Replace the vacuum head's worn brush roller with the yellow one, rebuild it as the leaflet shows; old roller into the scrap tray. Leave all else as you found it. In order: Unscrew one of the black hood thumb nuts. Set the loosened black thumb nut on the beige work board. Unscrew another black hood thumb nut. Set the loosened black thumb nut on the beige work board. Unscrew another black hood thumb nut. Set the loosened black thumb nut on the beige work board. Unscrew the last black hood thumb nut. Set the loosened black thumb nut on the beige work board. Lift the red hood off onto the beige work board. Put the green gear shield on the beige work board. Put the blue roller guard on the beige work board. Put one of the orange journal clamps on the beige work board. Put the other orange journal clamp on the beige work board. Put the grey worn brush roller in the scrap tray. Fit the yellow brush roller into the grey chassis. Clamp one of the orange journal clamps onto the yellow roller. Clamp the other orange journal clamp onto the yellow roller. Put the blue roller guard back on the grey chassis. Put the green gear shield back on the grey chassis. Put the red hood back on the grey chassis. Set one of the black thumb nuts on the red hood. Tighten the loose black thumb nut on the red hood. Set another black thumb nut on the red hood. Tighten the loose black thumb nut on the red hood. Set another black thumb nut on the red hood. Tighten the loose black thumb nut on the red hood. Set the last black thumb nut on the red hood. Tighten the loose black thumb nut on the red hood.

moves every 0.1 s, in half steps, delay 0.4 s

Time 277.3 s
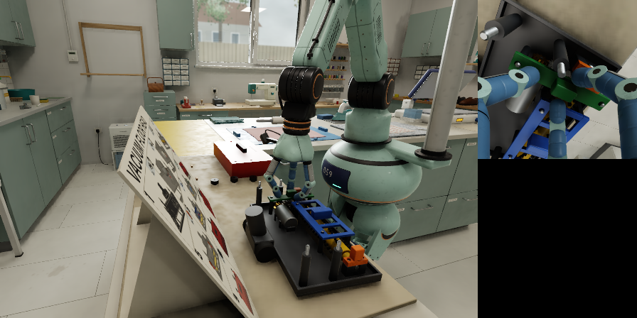C519 R531565390499600503598500522036t500470647i521512646m479512646e569437431

R483448566500530500500
R472456602500546500500
R469474618500550500500
R464492623500550500500
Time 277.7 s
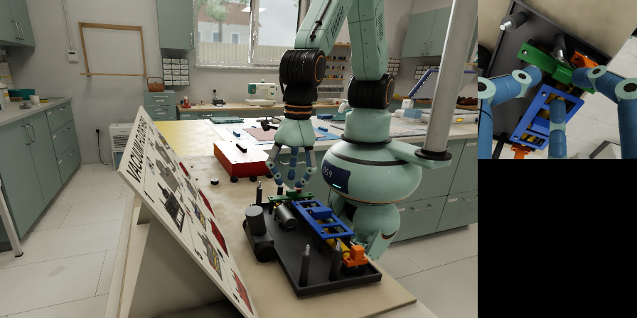C519 R530555392499600502598500519033t500475647i521512646m479512646e573432437

R462502622500548500500
R462508622501550502500
R463514625501550502500
R464516623501550502500
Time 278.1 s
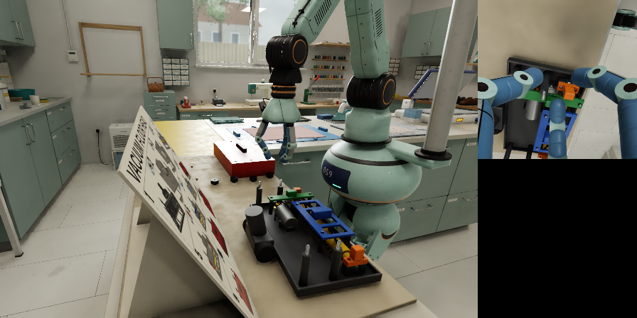C519 R524549416500600501599500484033t500476646i521512646m479512646e576426450

R461518624503550501500
R463516621502548499500
R466516622500548500500
R468514621501550502500
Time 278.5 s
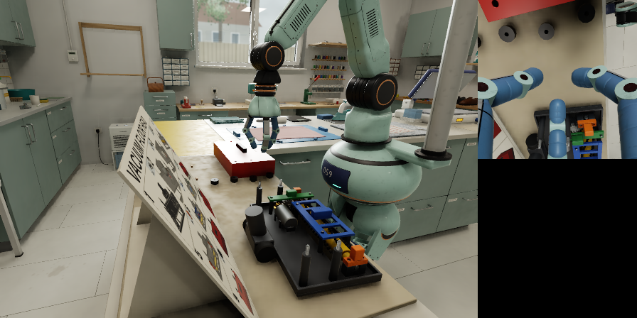C519 R515551445500600500583500445033t500476646i521512646m479512646e573426460

R469514623503550501500
R470512607502550499500
R477506573502550499500
R486502543503538501500
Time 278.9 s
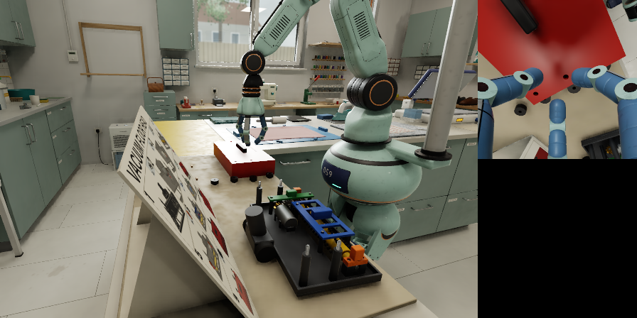C519 R507554471500600499558499418033t500476646i521512646m479512646e568428468

R492500521503518501500
R495500509
hold
hold
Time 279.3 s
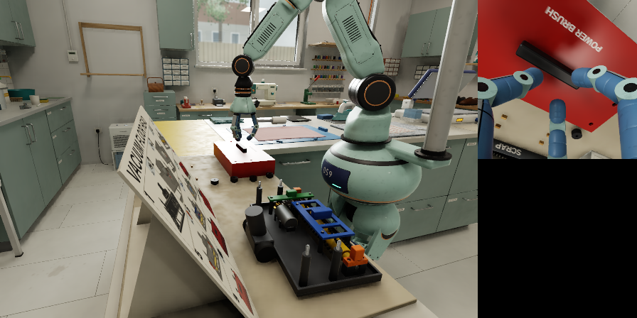C519 R503556485501600500532499405033t500476646i521512646m479512646e563430475

R500500500
hold
Rt500493501i504502501m496502501
Rt500490502
Rt500490502
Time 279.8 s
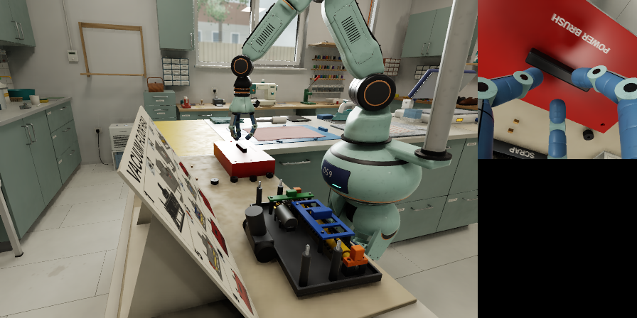C519 R503556486500600500530500405033t500475646i521512646m479512646e563431475

Rt500490502
Rt500490501
Rt500489501
Rt500489501
Rt500489500
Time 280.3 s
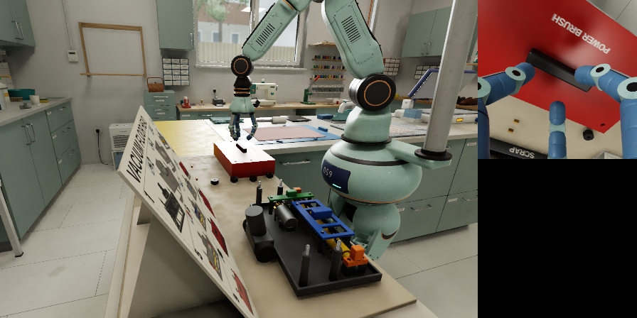C519 R503555486500600500530500405047t500462649i524514647m476514647e563431475

Rt500489500
Rt500489499
Rt500489499
Rt500491499
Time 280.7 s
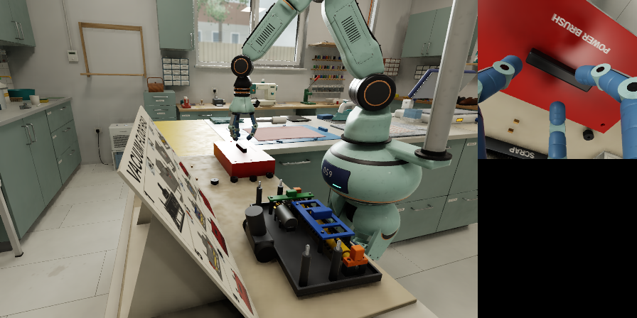C519 R503556486500600500530500405056t500448650i525514647m476514647e563431475

Rt500492498
R500508500t500494498
R502524499
R502536499t500498499
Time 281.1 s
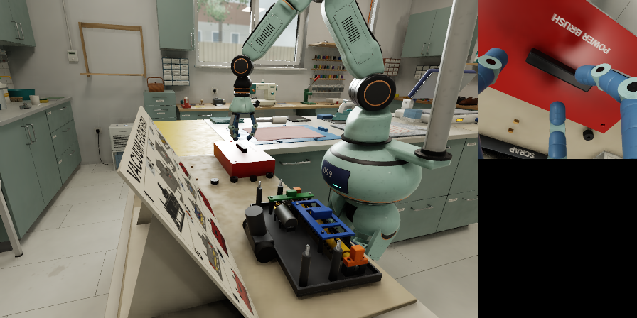C519 R503556486500600500530500405065t500435649i525514647m476514647e563431475

R500538500
R499532498
R499524498
R500514500
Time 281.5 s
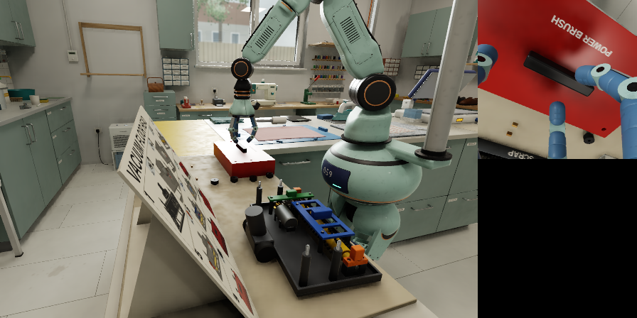C519 R503560486500600500530500405068t500430647i525514647m476514647e560432476

hold
hold
Rm500500499
hold
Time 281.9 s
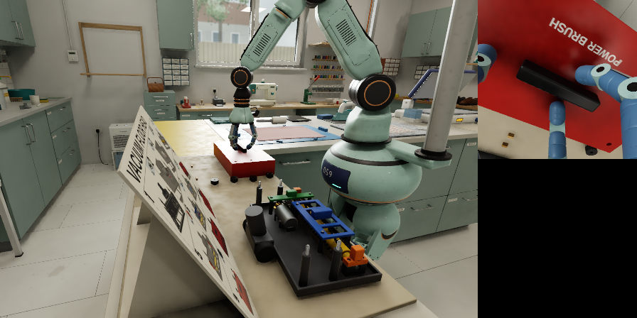C519 R503565486500600500530500405069t500430647i525514647m476514647e556435476

Rt500514500i495497500m505497500
Rm504498500
Rt500512500i495497500
Rt500508500i495497500m504497500
Ri495497500
Rt500505500i495497499m504498500
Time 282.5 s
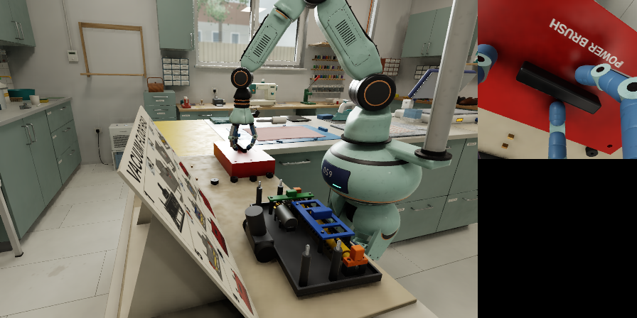C519 R503565486500600500530500405060t500438647i523513647m478513647e556435476

Rt500505500i495497500m504498500
Rt500505500i495497500m504498500
Rt500505500i499500500m504498500
Rt500501500i500500499m505497500
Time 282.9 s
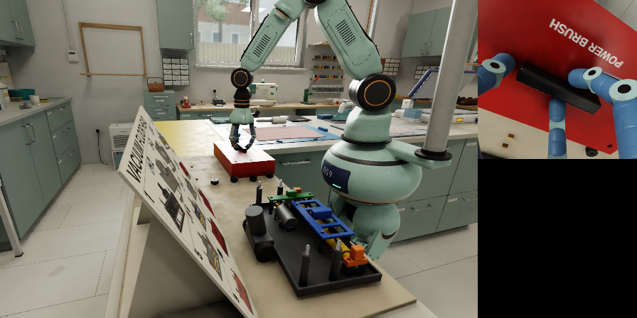C519 R503565486500600500530500405044t500449647i516509647m482510647e556435476

Rt500517496i479488486m519489488
Rt500534489i462478467m535480469
Rt500546480i454474449m543476451
Rt500541481i456477451m542479453
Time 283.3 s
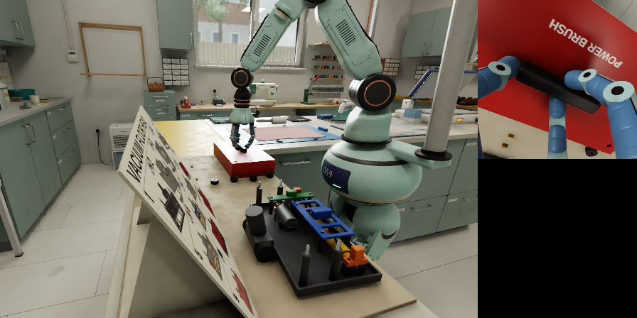C519 R503565486500600500530500405038t500453647i515509647m486508647e556435476

Rt500536483i456480452m543481454
Rt500525490i458485461m541486463
R500496500500498500500t500518494i462489469m537489471
R500492500t500517494i462490470m536490472
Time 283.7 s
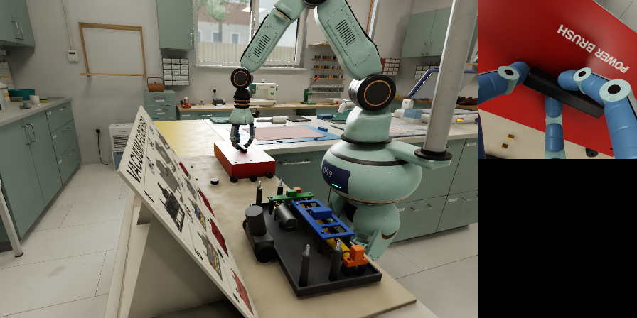C519 R503566486500600500530500405023t500467644i512500644m487501644e556435476

R500480500m537490471
R503460501
R503458501t500518494i460488465m539489467
R503476501t500522491i457486458m542487460
R500492500t500526489i454484452m544485454
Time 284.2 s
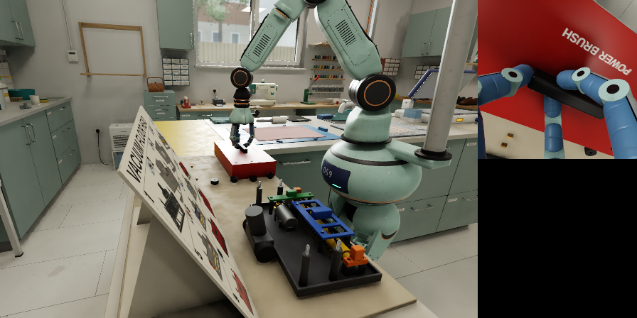C519 R503564486500600500531500405023t500467644i512502645m487502644e557434476

Rt500527488i453484449m545484451
Rt500526488i453484448m546484450
R507484475t500522491i456487458m543487460
R519460428498502501500t500519493i457488462m541488463
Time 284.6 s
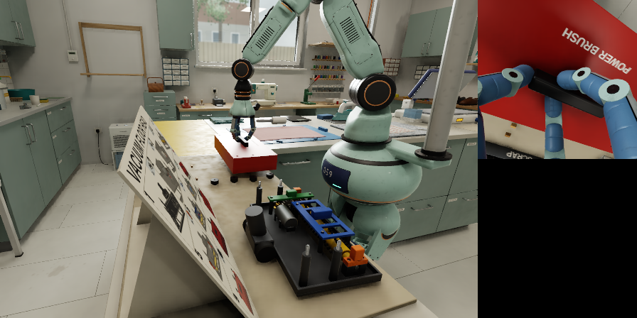C519 R503558486500600500531500405023t500467644i512502645m487502644e561432476

R528444394498504501500t500517494i458489464m541489465
R532444383t500515495i459490465m540490467
R533450381497502499500t500513496i459491466m540491468
R533456381t500512496i459491467m539491468
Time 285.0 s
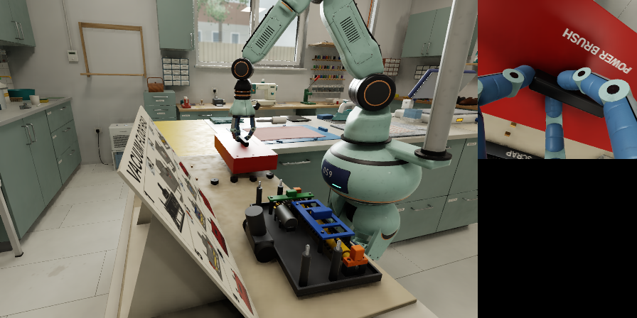C519 R505554480500600500530500405022t500468644i512502645m487503644e565429473

R533462381497504499500t500511497i459492468m539492469
R530466380
R530470378495502498500t500510497i459493468
R531472377495502498500t500509497m540493469
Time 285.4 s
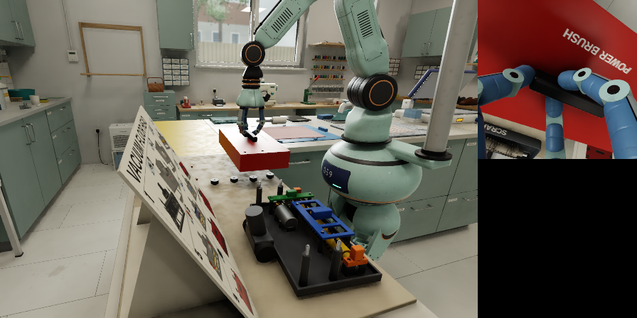C519 R512544454500600500528500404023t500468644i512503645m487503645e577424464

R531476377t500508497
R530480380497504499500t500507498i459493468
R532486379m540493469
R532490379496502500500t500506498
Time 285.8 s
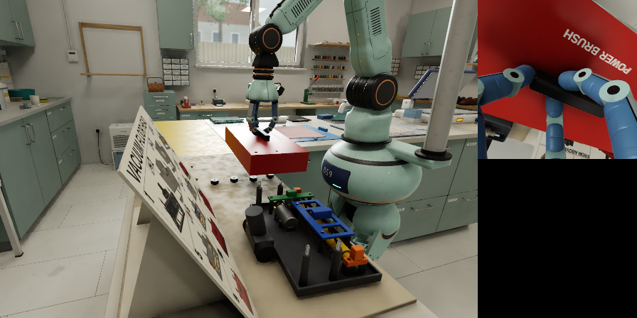C519 R518537428500600499526499404023t500468644i512504645m487504645e582423459

R532492374495502498500
R530494373
R528508374497502499500
R528526379496504500500
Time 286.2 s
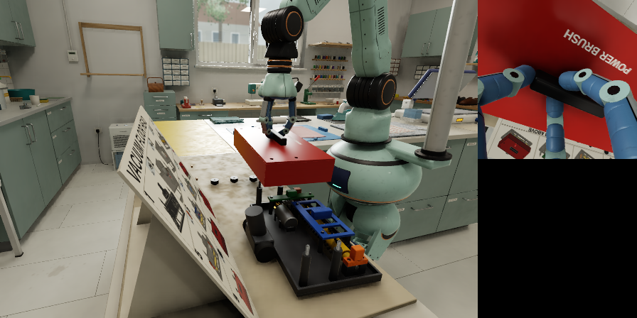C519 R525534402500600498524498403023t500468644i512504645m487504645e582424450

R523534409
R512532453
R501522488
R498514501
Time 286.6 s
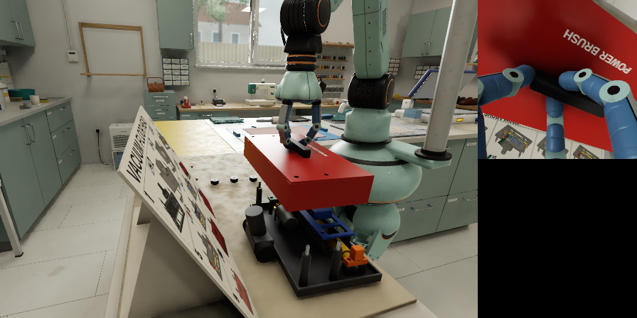C519 R531535379500600498523498403023t500468644i512504645m487504645e578430437

R500508500
hold
hold
hold
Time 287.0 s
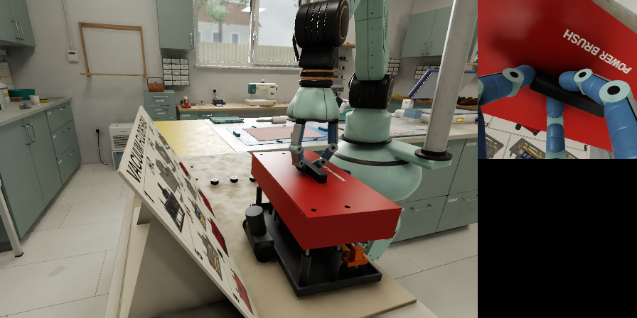C519 R533541370500600496522496403023t500468644i512504645m487505645e576433432

R498516505499500498500
R498536510497500497500
R499546507
R501544502
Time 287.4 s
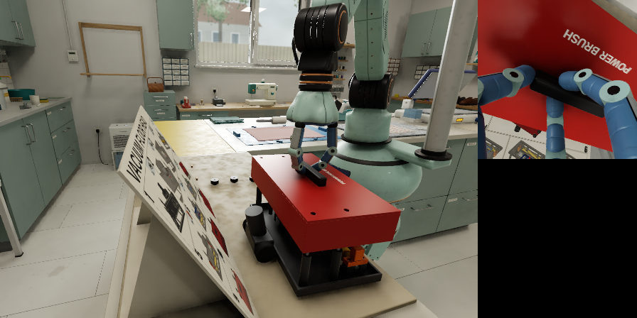C519 R533542369500600496522496403023t500468644i512504645m487505645e576433432

R502536499
R502530499
R500524500
R500518500
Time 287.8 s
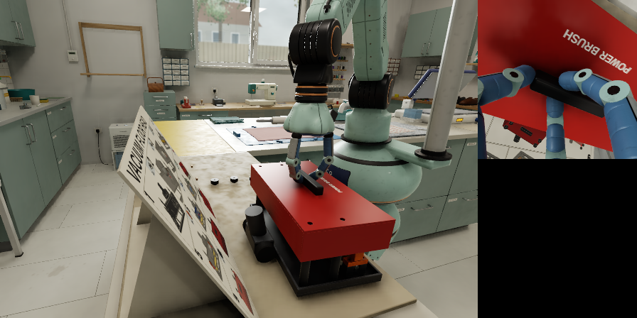C519 R533550371502600495522494403023t500468644i512504645m487505645e573436430

R498514501
R500512500
R498512501m540493469
R498514501t500505499
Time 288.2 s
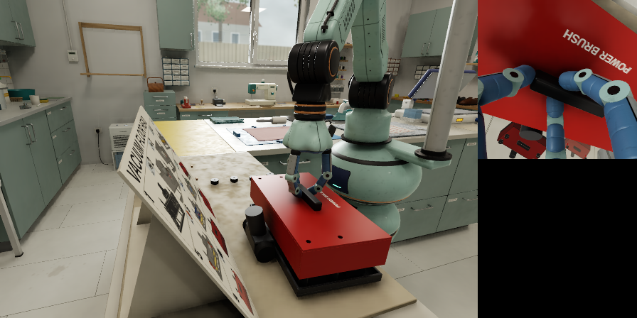C519 R533556371502600495522494403023t500468644i512504645m487505645e572438427

R497514499i458493467
R497516499
Rt500518493i464482469m533483472
hold
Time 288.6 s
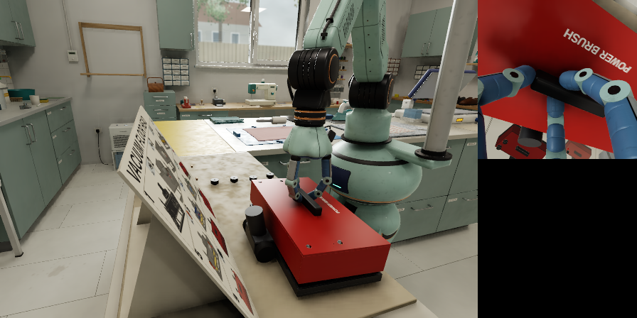C519 R533558371501600494522494403023t500469644i512504646m488505645e571439427

hold
R496516502
R496514502
R496504502
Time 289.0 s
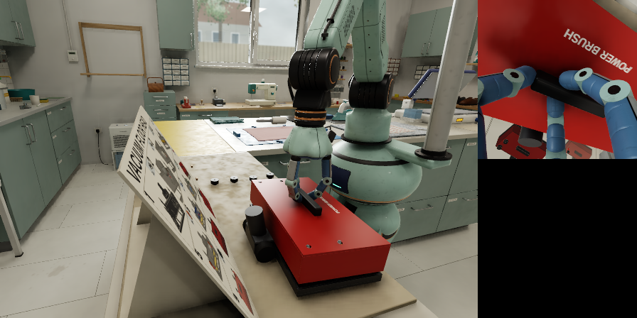C519 R534558371501600495522495403022t500469643i513502645m488504644e571439427

R496492502
R496474502499500498500
R497460499
R500472500
R502492499
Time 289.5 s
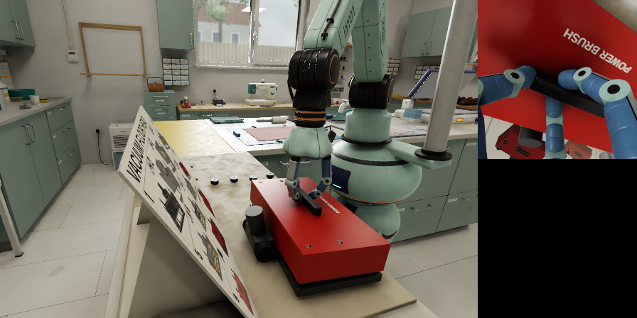C519 R533557371502600495522494403022t500468644i512502645m487503644e571438427

R500504500i465485470
R500504500
hold
hold
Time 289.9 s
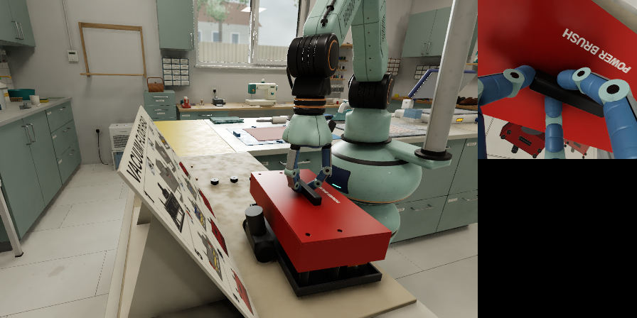C519 R533553371502600494522494403022t500468644i512502645m487503644e573437429

hold
R501508497501500497500
R501516497
R501516497499500498500
R500514500
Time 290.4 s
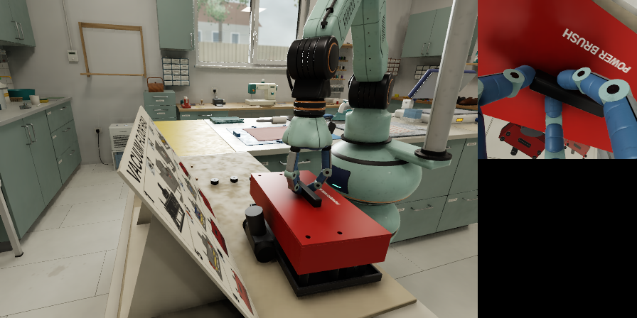C519 R533554371502600494522494403022t500468644i512502645m487503644e573437429

R501514502
R500514500
R500510500
R501508502
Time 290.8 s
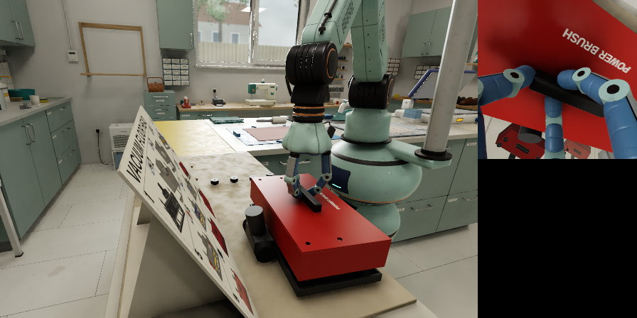C519 R533557370504600495521494403023t500468644i512502645m487503644e571439427

R501506502
R501506502
hold
hold
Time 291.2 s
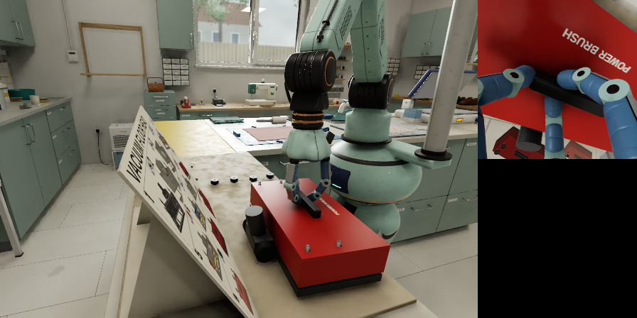C519 R533560370504600495522494403023t500468644i512502645m487503644e570440426

Rt500510497i480492488m519492489
Rt500499500i499500500m501500500
Rt500498500i502501500m498501500
R500504500t500496500i503502500m497502500
Rt500489501i513509500m486510500
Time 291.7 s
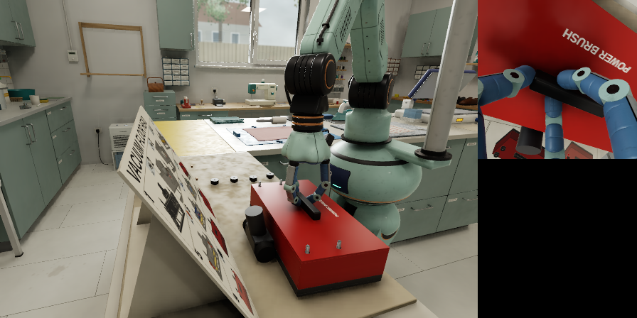C519 R533561370503600495522494403024t500467644i513502646m486503645e570440426

Rt500471502i533523499m469522500
Rt500454500i537526500m464524501
Rt500446495i533522500m469521501
Ri518513500
Rt500485495
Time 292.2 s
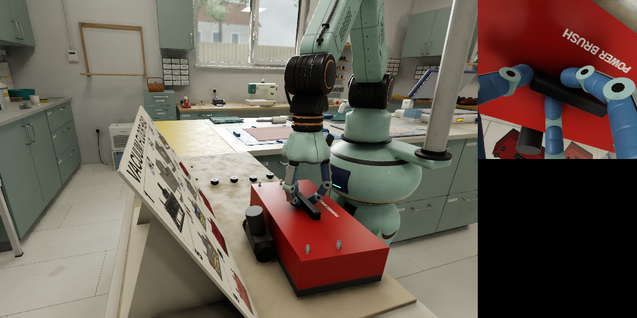C519 R533561370503600495521494403040t500462644i521507646m478509645e570440426

Rt500507503m495504500
Rt500517506m496503500
Rt500518506
Rt500517504m499500500
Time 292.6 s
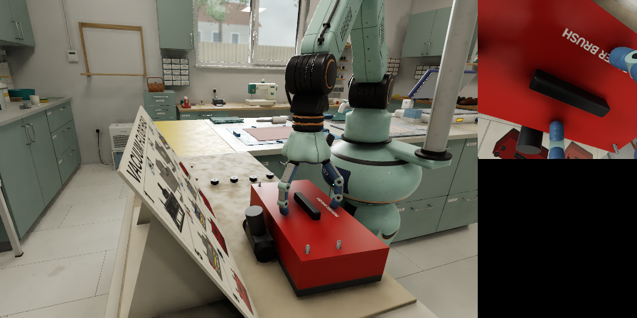C519 R533561370503600495522494403135t500406640i558533647m443532647e570440426

R499490498t500513503m501499500
R501470497t500511502
R502464499t500505501
R501478502i496497501m504498501
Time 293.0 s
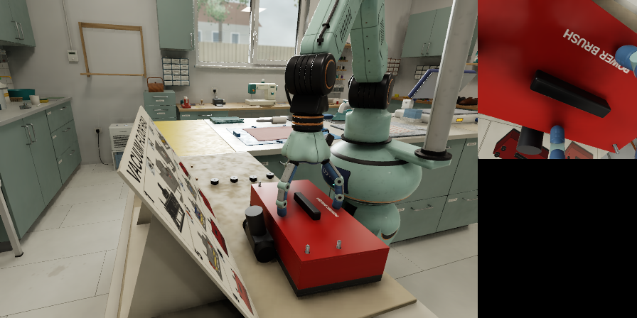C519 R533560371503600495521495402130t500419645i558534647m440535647e570440426

Rt500515502i479488501m521488501
Rt500501500i501500500m500500499
Rt500498499
R483488521502512499500t500504498i497498498m502499498
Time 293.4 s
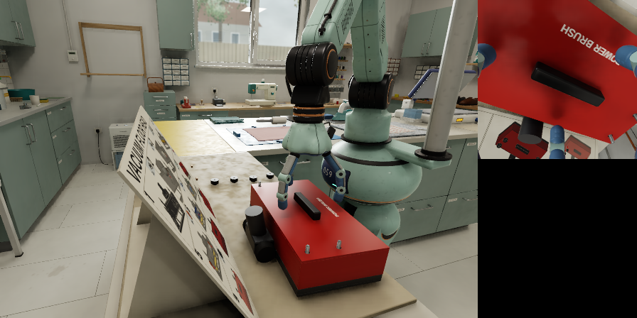C519 R534555370503600495521494403121t500430647i558534647m441534647e572438428

R454470559504536498500t500511499i493496499m509495499
R429466588504552498500t500513500i492495499m510494500
R419478599504558498500t500511500i490494500m511494500
R417492600504558500500t500506500i490494500m511494500
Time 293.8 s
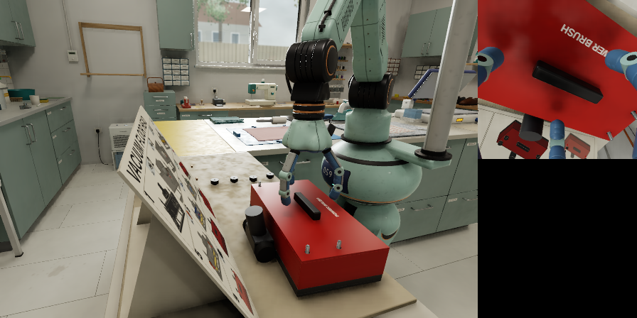C519 R532554372504600495518495402111t500435647i554531647m446531647e572437429

R418502601504558500500t500504500i489494500m510494500
R421512600504558500500t500505500i489494500m510494500
R423524597504558500500t500511500i489494500m510494500
R425536594504556500500t500512500i489494500m510494500
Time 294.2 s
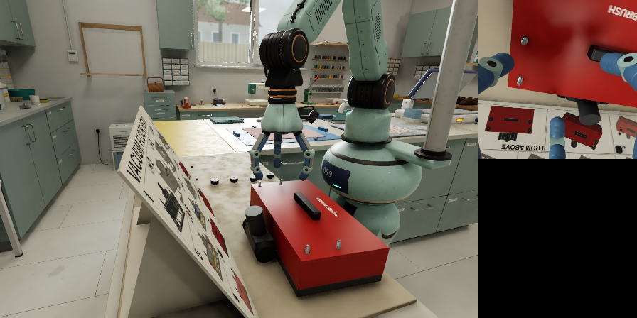C519 R516549392503600496477497403080t500450647i541523647m460523646e567434439

R427546593504558500500t500512500i495497500m504498500
R432556589504558500500t500512500i496498500m504498500
R433564586503558503500t500508498i489494497m511494497
R446560572503556503500t500504500i498499500m502499500
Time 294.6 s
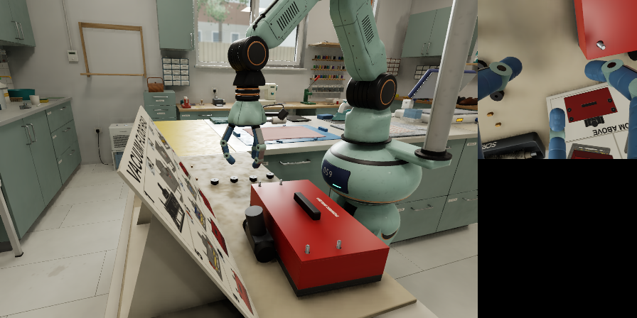C519 R499554414502600497438499421054t500460647i528516647m472516647e558438446

R464544547503556503500t500509497i489494496m510494496
R479526527503544503500t500500501i504502501m496502501
R489514514503522501500
R495506504501506502500
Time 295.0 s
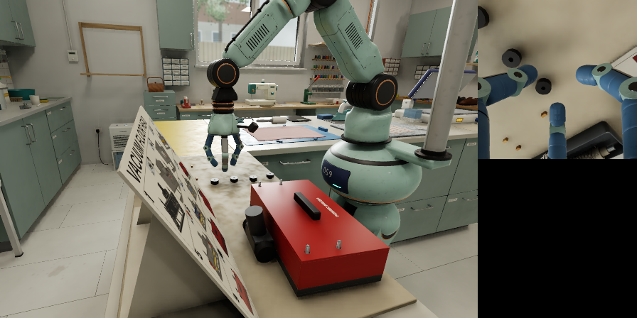C519 R485566432501600499411501455035t500472646i520512646m479512645e547446451

hold
hold
hold
R498514501
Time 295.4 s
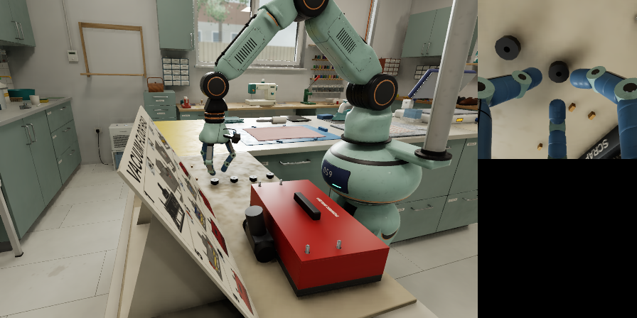C519 R482570436501600500403501474037t500473646i522513646m477513646e544449453

R497528499
R499534498
R499532498
R500526500
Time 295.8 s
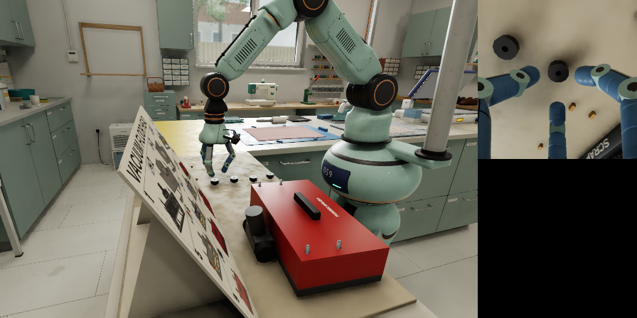C519 R482570436500600500403500474040t500472647i524514646m476514646e543450452

R500518500
R500508500
hold
hold
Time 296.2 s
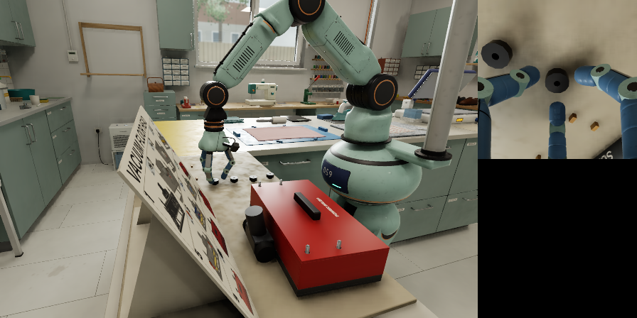C519 R481577435500600500403500474040t500472647i524514646m476514646e540453451

Rt500505500i496498500m503498500
hold
Rt500505500i496498500m504498500
Rt500505500i496498500m504498500
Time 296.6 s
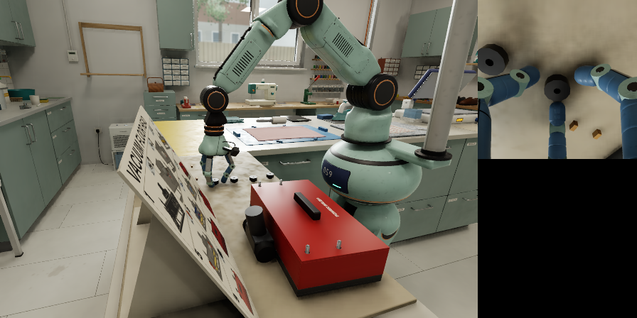C519 R481579435500600500403500474040t500472647i524514646m476514646e540454451

Rt500505500i496498500
Rt500505500i496498500m504498500
Rt500505500i496497500m504498500
Rt500505500i496497500m504498500
